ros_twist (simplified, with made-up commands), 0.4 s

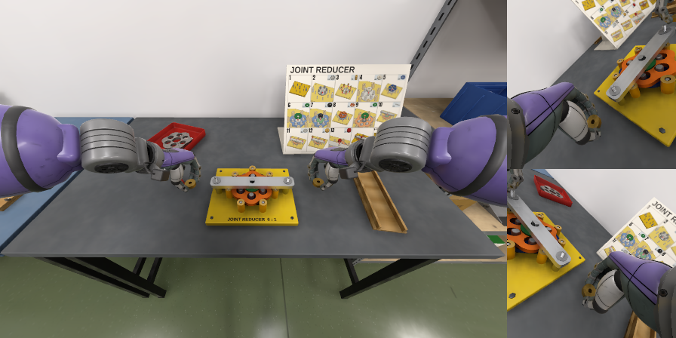R 493 -185 58, 0 0 -100, 94 34 0, 21, tips 15 28 124, 25 65 125, 7 65 125, -10 43 56. L 490 178 56, 0 0 -100, -94 35 0, 22, tips 15 -27 124, 24 -65 125, 6 -64 125, -10 -42 56. Base. Head 0 45. Camera 182 0 418, 71 0 -71, 0 -100 0

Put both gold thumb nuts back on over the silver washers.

right_twist: {linear: {x: -0.002, y: 0.059, z: 0.093}, angular: {x: 0.02, y: 0.00, z: 0.37}}
right_gripper: {position: 0.007}
right_thumb: {thumb_x: 0.000, thumb_y: 0.000, thumb_z: 0.000}
right_index: {index_x: 0.000, index_y: 0.000, index_z: 0.000}
right_middle: {middle_x: 0.000, middle_y: 0.000, middle_z: 0.000}
right_ring: {ring_x: 0.000, ring_y: 0.000, ring_z: 0.000}
left_twist: {linear: {x: 0.001, y: -0.032, z: 0.083}, angular: {x: 0.00, y: 0.00, z: 0.19}}
left_gripper: {position: 0.007}
left_thumb: {thumb_x: 0.000, thumb_y: 0.000, thumb_z: 0.000}
left_index: {index_x: 0.000, index_y: 0.000, index_z: 0.000}
left_middle: {middle_x: 0.000, middle_y: 0.000, middle_z: 0.000}
left_ring: {ring_x: 0.000, ring_y: 0.000, ring_z: 0.000}
cmd_vel: {linear: {x: 0.000, y: 0.000}, angular: {z: 0.000}}
head: {pan: 0.00, tilt: 0.00}
